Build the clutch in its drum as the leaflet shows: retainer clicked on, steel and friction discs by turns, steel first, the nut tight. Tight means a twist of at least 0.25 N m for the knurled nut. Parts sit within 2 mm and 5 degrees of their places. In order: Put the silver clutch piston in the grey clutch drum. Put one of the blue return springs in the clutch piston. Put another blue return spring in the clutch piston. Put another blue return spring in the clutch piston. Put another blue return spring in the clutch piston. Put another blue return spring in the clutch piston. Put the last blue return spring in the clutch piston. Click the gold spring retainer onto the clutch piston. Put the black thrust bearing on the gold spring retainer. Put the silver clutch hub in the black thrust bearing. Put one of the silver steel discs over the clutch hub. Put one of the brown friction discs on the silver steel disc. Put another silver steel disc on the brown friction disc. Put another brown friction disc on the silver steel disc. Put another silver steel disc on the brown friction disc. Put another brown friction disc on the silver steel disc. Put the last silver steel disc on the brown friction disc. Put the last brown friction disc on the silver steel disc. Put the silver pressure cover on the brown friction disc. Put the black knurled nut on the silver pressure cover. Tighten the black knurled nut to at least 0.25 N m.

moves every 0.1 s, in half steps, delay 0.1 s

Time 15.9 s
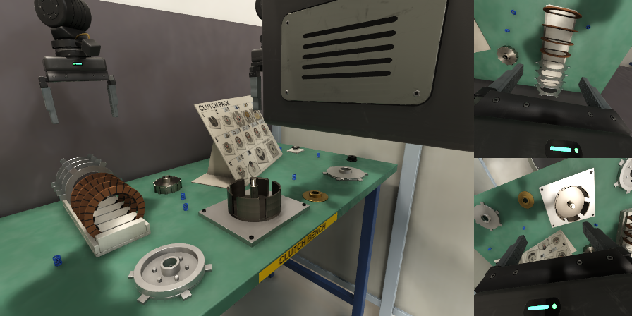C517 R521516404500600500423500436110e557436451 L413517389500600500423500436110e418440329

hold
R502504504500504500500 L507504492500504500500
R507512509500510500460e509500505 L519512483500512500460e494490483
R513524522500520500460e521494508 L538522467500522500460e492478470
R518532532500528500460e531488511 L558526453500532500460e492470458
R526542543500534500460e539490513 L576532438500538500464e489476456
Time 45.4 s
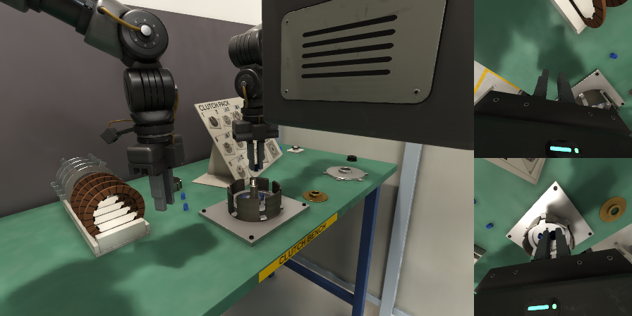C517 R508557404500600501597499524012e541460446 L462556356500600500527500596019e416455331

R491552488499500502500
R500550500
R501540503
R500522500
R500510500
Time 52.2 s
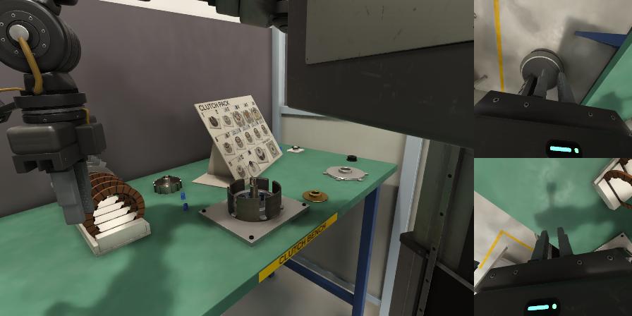C517 R444541319500600500484500599019e435446373 L480556245501600500426500568019e481455193

B500500538
L500500502 B500500530
R500500502 B500500522
R499500504500502500500 B500500514
L498500502
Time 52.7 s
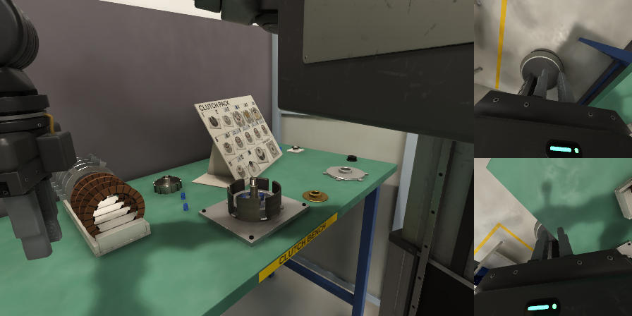C517 R445541303500600500471500596019e429446356 L490556235500600500418500557019e498455184

B494500496
B483500486
B471501477
L509494508 B461501469
R509496508 B450502462
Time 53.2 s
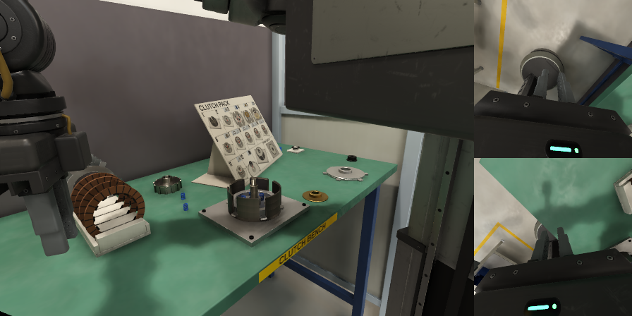C517 R449542308501600500475500597019e436446362 L492557239501600501420501559019e500455188

B443502457
B438503453
B435503450
B434503450
B436503452
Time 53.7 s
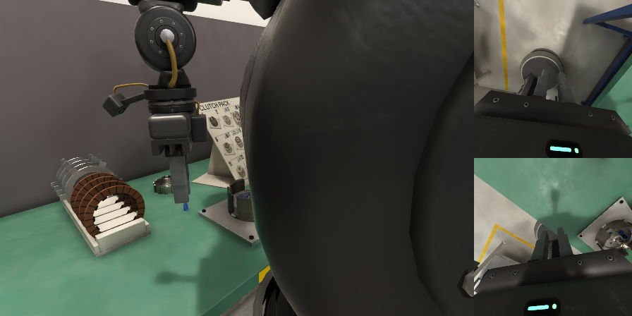C517 R480541337500600500491500600019e474446391 L511556261501600500431500572019e509455209

B440503455
B445502459
B453502466
B463501472
B475501482
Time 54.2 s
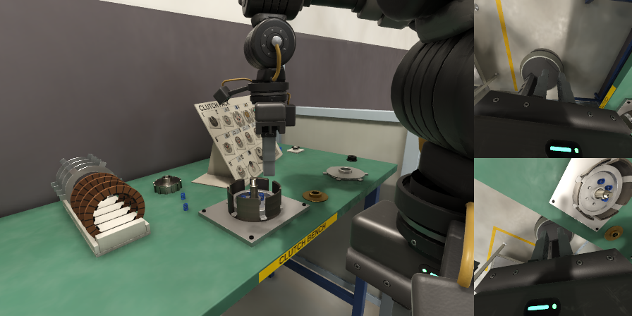C517 R515541358500600500507500600019e517446413 L533556279500600500443500582019e522455227

R493502497 L495502497500500500500 B488500491
B499500493
B508500486
B516500471
R499502504 L497500505 B524499456
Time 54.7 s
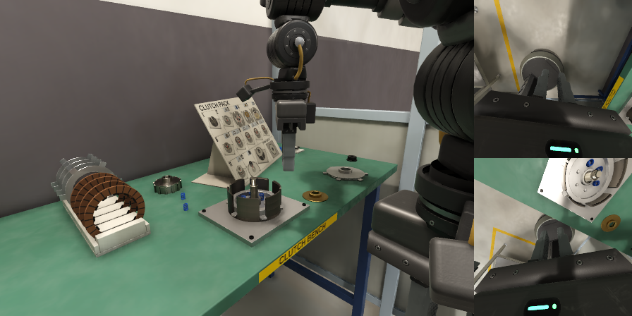C517 R521541363500600500512500599019e527446418 L536556282500600500447500585019e523455232

R500502508 B531499445
B536498436
L497502503 B540498430
B543497425
L501500502 B543497424
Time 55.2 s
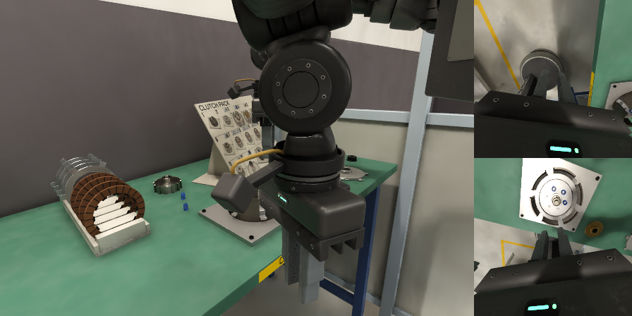C517 R514541388500600500532500595019e531446440 L512556306500600500466500594019e489455259

B543497425
B541497430
B537498436
B531498446
L502498496 B525499458
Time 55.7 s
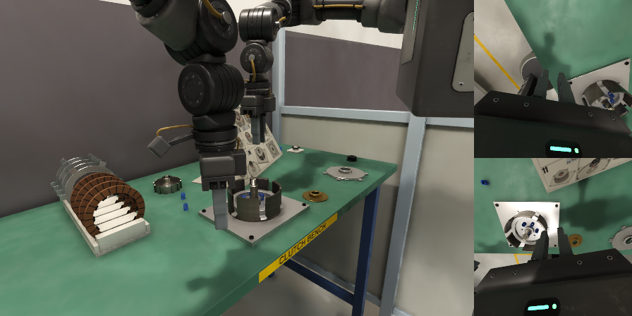C517 R512541420500600500556500583019e542446466 L488556342500600500492500600019e454455303

B517499471
L503498494 B508500485
R500496494
R502496493
hold
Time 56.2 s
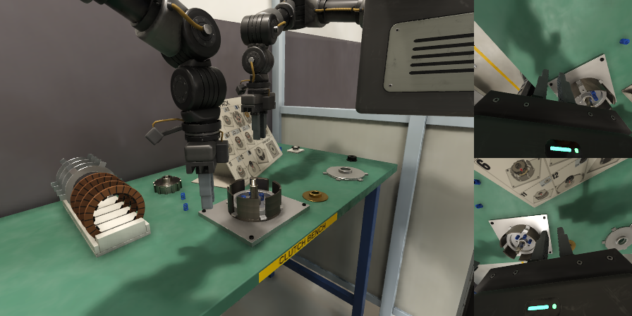C517 R514541432500600500564500577019e548446475 L483556357500600499501501600019e445455321

hold
L499500501
hold
hold
hold
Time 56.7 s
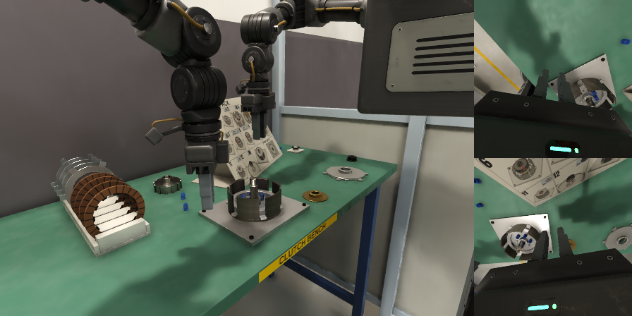C517 R514541431500600500563500577019e548446475 L483556356500600500501500600019e445455320

hold
hold
R505504520500496500500 L493504515500506500500
R512510538500494500507 L482506534500512500507
R523518567500488500500 L474506556500520500500
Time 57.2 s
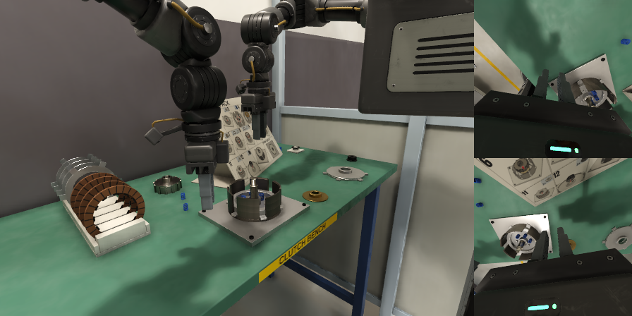C517 R514541432500600500563500578019e549446475 L482556356500600500502500600019e445455320

R530524588500484500500 L465506576500526500500
R535526605500484500500 L459506587500528500500
R538526608500484500500 L453506593500528500500
R539524607500484500500e577508545 L453508593501528501500e522500560
R542522607500484500500 L452512594501530501500e527502568
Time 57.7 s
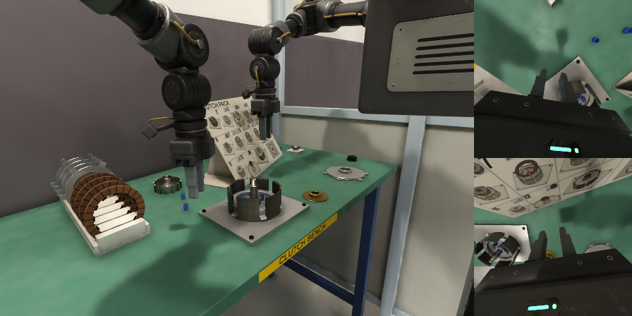C517 R521547454500600500553500585026e564450487 L473558375500600499523501597026e448457330

R542520607500486500500 L453518590501532501500
R545520607500488500500 L456526581501532501500
R546518605501488501500 L468542556501524501500
R548514604501490501500 L480552531501516501500
R548512604503492500500 L491550508501508501500
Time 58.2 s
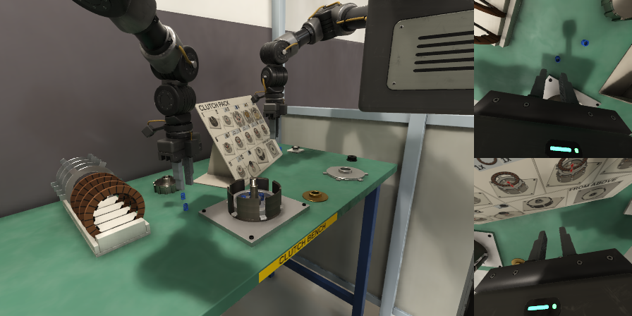C517 R532552481500600499542501591026e584453496 L462564396500600499548500588026e455460346

R545510601501494499500e555516514 L499536499
R544512603501494499500e547520511 L500522497
R542514610500492500500 L500512497500500500500
R535514611501490501500 L500504500
R527516611501488501500e501524501
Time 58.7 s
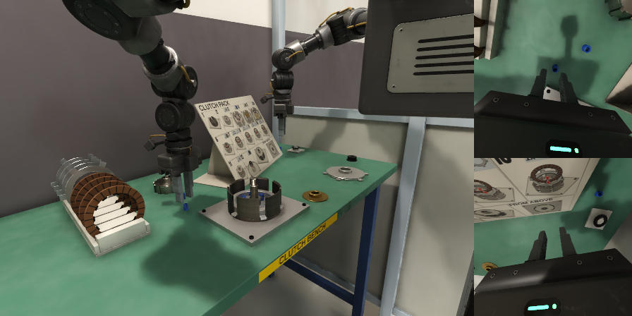C517 R544556508500600500536500593026e597457500 L461572397500600500551500586026e456467348

R515524608501482499500e475530500
R503536598501478499500e451544492
R493552576503478500500e446554488
R491562551501482501500
R495558524
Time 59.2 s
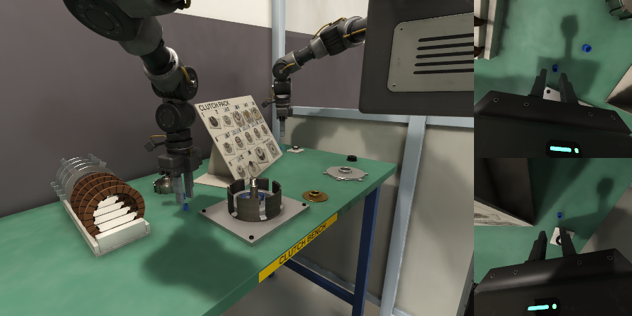C517 R548563534500600500521500598026e590466499 L461573397500600500551500586026e456467348

R497544506
R497524497
hold
hold
hold
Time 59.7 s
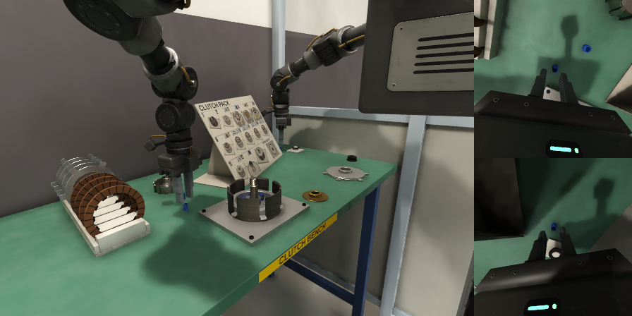C517 R547573537500600500517500599026e585474497 L461573397500600500551500586026e456467348

R500500500
L501508501
L503520506
L501530507
L501532504
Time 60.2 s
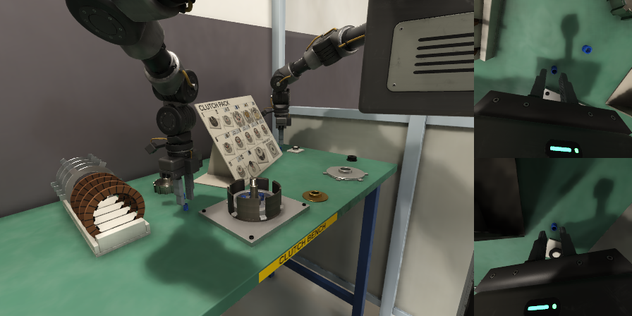C517 R547573537500600500517500599026e585473497 L461575398500600500551500586026e456468348

L500524500
hold
hold
hold
L500500500500500500474
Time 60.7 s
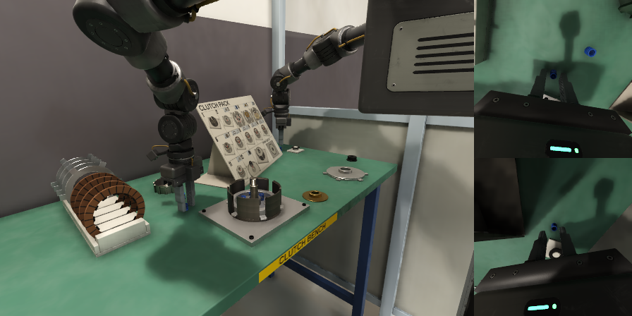C517 R547573537500600500517500599026e585473497 L462579398500600500551500586026e457472349

hold
L500500500
hold
hold
hold
L500490500
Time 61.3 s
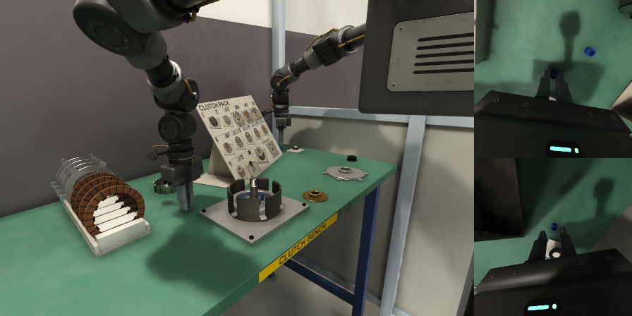C517 R547573537500600500517500599026e585474497 L462579398500600500551500586012e457472350

L501472499500498500500
L514452497500494500500e493464496
L537438495500488500500e494452494
L561434491500484500500e497454494
L581436491500484500500e501458501
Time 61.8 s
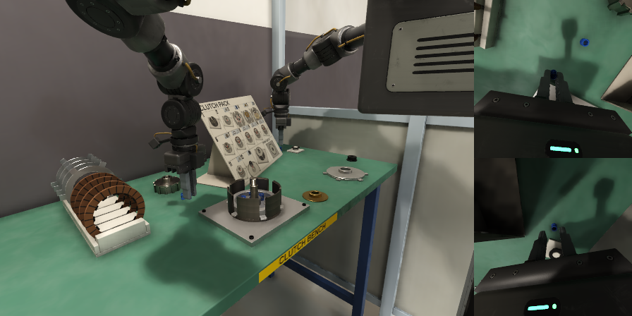C517 R547573537500600500517500599026e585474497 L466569398499600500546500589012e456466348

L591442487499486499500e506462509
L594446485499488499500e511466514
L595452483499490499500e517470520
L595456480499492499500
L599462482499492499500
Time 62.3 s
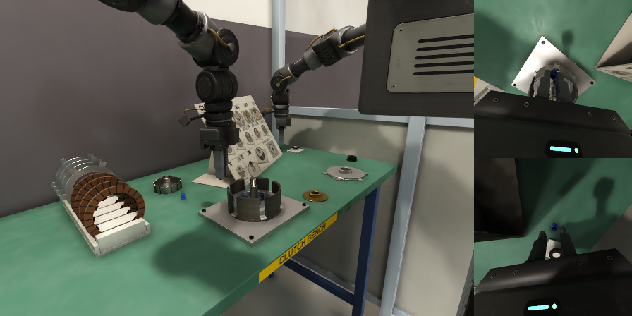C517 R547573537500600500517500599026e585474497 L489555394499600500535500594012e458456350

L605476479499490499500
L597498479499490499500
L579526481
L554548487500496500500
L531560492
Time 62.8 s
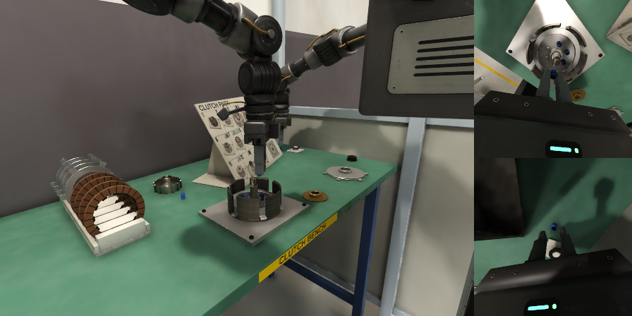C517 R547573537500600500517500599026e585474497 L512554389500600500529500596012e465456360

L513556499
L504542501
L499526501e503514503
L499512501500500500500
L500504500
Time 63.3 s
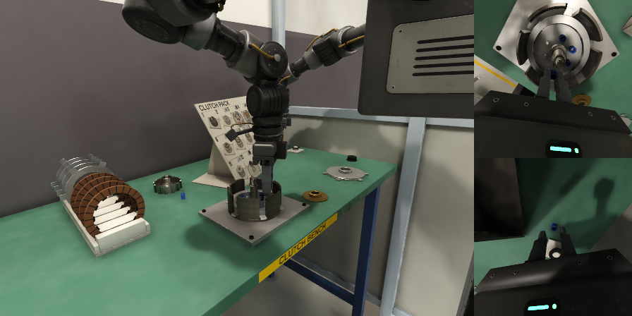C517 R547573537500600500517500599026e585474497 L515565389500600500528500596012e468467364

hold
L499500499
hold
hold
hold
L499510501
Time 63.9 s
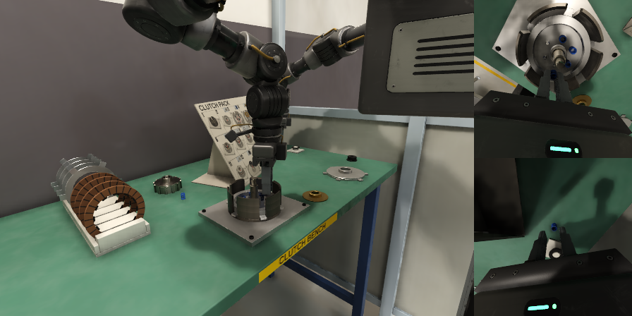C517 R547573537500600500517500599026e585474497 L515566389500600500528500596012e468467364

L499522504
L499528504
L499528501
L499524501
L500518500
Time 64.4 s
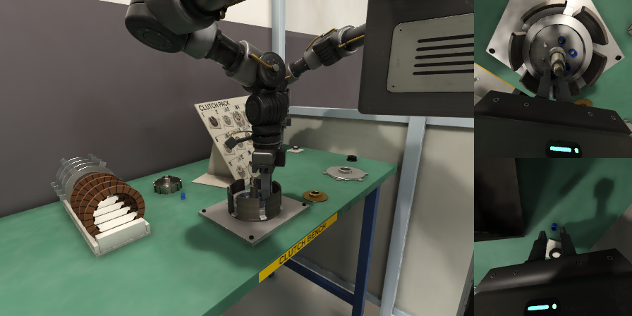C517 R547573537500600500517500599026e585474497 L514571390500600500528500596012e469471364

L500510500
hold
hold
hold
R497514503
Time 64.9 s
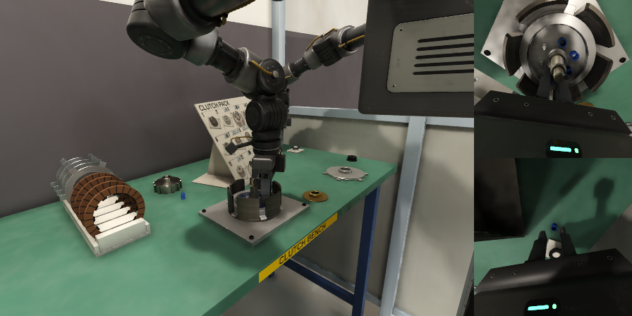C517 R547573537500600500517500599026e585474497 L514573390500600500528500596012e469473364

R496526504
R497532503
R499526501
R500516500
hold
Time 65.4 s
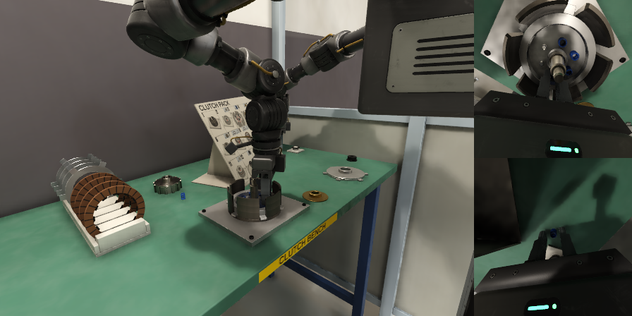C517 R546579538500600500517500599026e582478495 L514573390500600500528500596012e469473364

hold
R501500499
hold
R500500500
R500500503500498500500
R500500503500498500474 L500502500500500500515
L500502500500500500507
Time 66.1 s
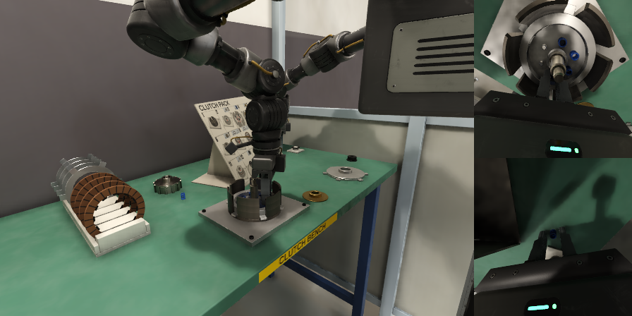C517 R547579538500600500516500599026e581479495 L514573390500600500528500596012e469473364

hold
hold
hold
hold
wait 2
R500488500 L500490500
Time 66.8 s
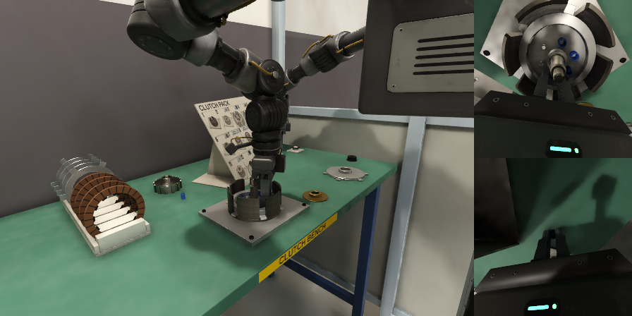C517 R547579538500600500516500599012e581479495 L514573390500600500528500596019e469473364

R503468500 L500474500
R510446493 L499450501
R524434479 L497428500500498500500
R533438451500498500500 L489422503500494500507
R537452420499494499500 L474426508500490500500
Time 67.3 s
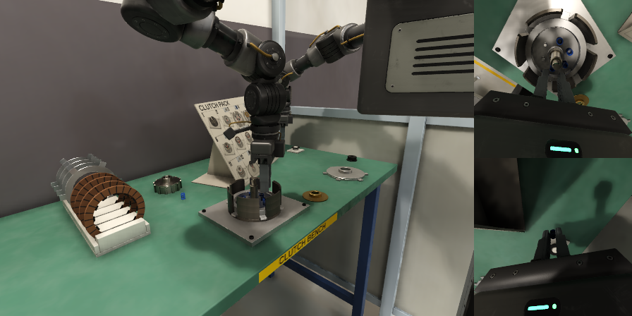C517 R550569536500600501516500599012e588471498 L514562390500600500527500596019e468466364

R524468396499492499500 L450448520500486500500
R506482383499490499500 L422476531500482500500e474470467
R488488381499488499500 L402502537499480499500
R472488382497486500500 L392516538500478500500
R465488386497486500500 L395522538500478500500
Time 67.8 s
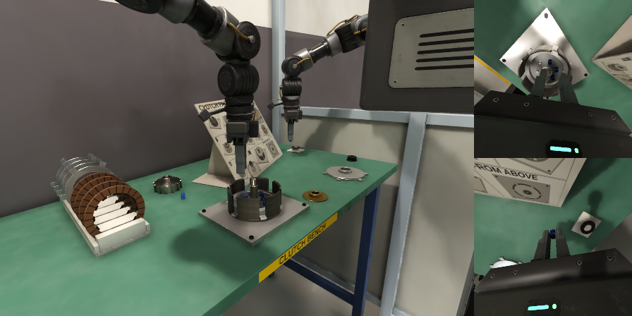C517 R552562509500600501507499600012e605463501 L496554397500600500513500599026e462456357

R461484390499486499500 L400520538500478500500
R459480392500486500500e445488492 L398518538501476501500
R457478389500484500500e434482489 L393518539501476501500
R455480390499484499500 L395522541501476501500
R452482390499484499500 L399526545501474501500
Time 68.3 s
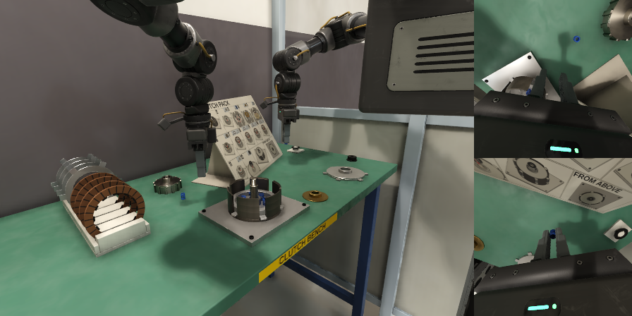C517 R542557481500600501494499600012e595461499 L470559407501600499492501600026e460461354

R451484392497484500500 L417536541501476501500
R451484392497482500500 L443548533501482501500
R454482395500480500500 L469554519501490501500
R452480396500480500500e403482452 L489548508
R451476395500480500500 L499532501e508520511
